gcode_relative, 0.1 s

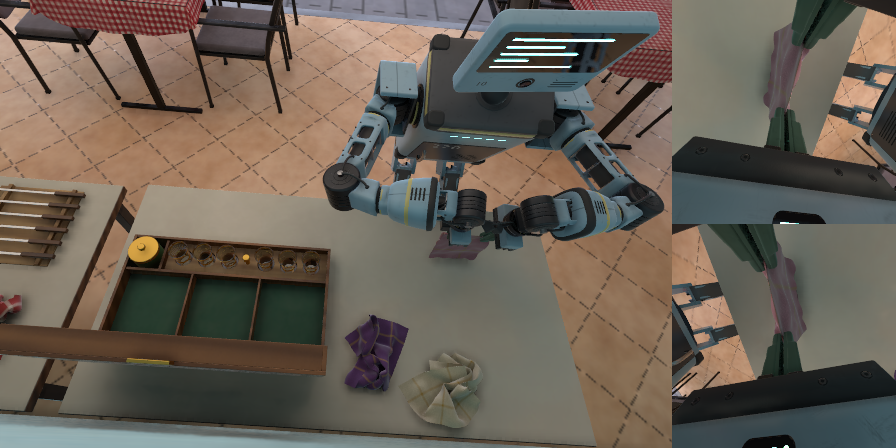R 423 -61 161, -21 15 -97, 98 -1 -21, 2. L 424 36 163, -21 -15 -97, -98 0 21, 3. Base. Camera 918 -418 1022, -50 3 -86, -5 100 6

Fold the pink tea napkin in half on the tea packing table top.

T1 G91 G1 X0.0 Y0.0 Z0.0 A0.0 B0.0 C0.0 S0.0
T2 G91 G1 X0.0 Y0.0 Z0.0 A0.0 B0.0 C0.0 S0.0
